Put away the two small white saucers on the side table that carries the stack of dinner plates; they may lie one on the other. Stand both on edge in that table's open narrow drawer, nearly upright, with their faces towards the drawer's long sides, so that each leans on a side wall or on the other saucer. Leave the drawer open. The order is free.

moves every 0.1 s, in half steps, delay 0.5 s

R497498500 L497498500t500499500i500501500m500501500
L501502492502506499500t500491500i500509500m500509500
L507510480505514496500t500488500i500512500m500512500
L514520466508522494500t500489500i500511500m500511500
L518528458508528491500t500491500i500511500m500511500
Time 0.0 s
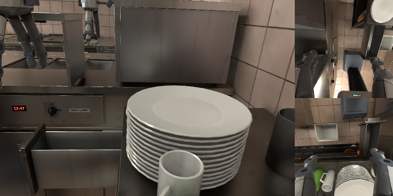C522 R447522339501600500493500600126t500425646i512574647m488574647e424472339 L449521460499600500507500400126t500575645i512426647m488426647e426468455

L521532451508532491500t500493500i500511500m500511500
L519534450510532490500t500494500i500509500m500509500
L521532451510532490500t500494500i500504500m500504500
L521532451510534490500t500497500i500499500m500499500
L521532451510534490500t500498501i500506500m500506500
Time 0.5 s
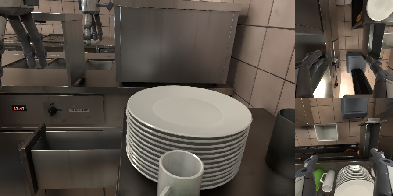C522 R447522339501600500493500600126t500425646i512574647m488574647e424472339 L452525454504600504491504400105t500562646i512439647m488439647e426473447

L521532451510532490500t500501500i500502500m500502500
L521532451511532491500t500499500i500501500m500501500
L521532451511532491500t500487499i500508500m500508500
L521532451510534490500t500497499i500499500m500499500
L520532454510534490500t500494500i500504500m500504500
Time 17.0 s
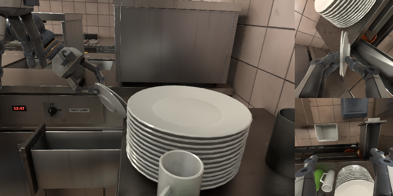C522 R447522339501600500493500600126t500425646i512574647m488574647e424472339 L464553402569572507446558440003t500510644i512489646m488491646e397511403

L483498491473478511500
L484502492473480514500
L485504494473480514500
L488506494474478512500
L489508496474478512500m500516492
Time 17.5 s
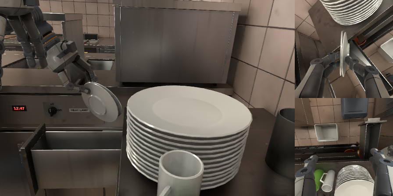C522 R447522339501600500493500600126t500425646i512574647m488574647e424472339 L458553398559581502455534417003t500510644i512489646m488491646e398506403

L490508497474478512500i500516492
L489510499474478512500
L489510496473478511500
L489510496471478512500m500515493
L490508497476482511500t500481490
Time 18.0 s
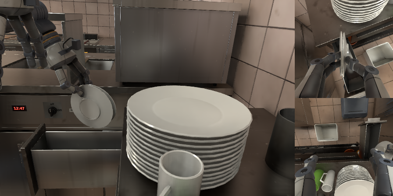C522 R447522339501600500493500600126t500425646i512574647m488574647e424472339 L455555396549587492472507404003t500510644i512490646m488491646e400505407

L492506499482486509500
L493502501489490506500
hold
hold
L497496500499500498500
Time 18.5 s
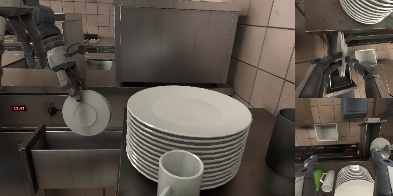C522 R447522339501600500493500600126t500425646i512574647m488574647e424472339 L452559394541589479493480402003t500511644i512490646m488492646e402508412

hold
hold
hold
hold
hold
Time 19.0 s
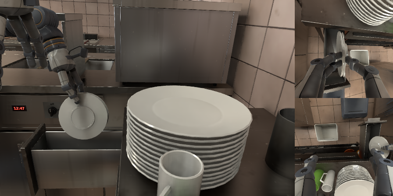C522 R447522339501600500493500600126t500425646i512574647m488574647e424472339 L451560394539589475500473404003t500511644i512490646m488492646e402508413

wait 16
Lm500514494
hold
hold
hold
hold
hold
hold
hold
hold
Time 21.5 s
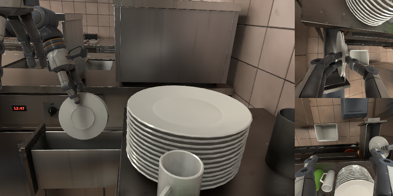C522 R447522339501600500493500600126t500425646i512574647m488574647e424472339 L451560394539588475500473404003t500511644i512490646m488491646e402508413

L500522500
L502552499503498500500
L503576498
L505588496503498500500
L502596496
L499596493502498499500
L499592493
L499582493
L496562495
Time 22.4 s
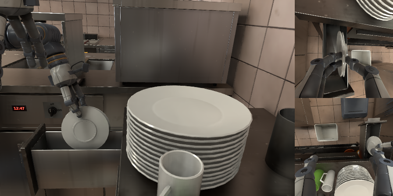C522 R447522339501600500493500600126t500425646i512574647m488574647e424472339 L452576394539589477501475403003t500511644i512490646m488491646e403521412

L496540498
L497516500
hold
L498504501
hold
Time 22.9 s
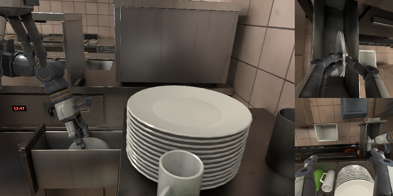C522 R447522339501600500493500600126t500425646i512574647m488574647e424472339 L453601392539589478502475403003t500511644i512490646m488491646e404540410

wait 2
L500500503493500501500t500482491i500514494m500513495
L499496506487500500500t500492497i500506498m500506498
L498496504490500500500t500501500i500499500m500499500
Lt500502500i500498500m500498500
Lt500502500i500497500m500497500
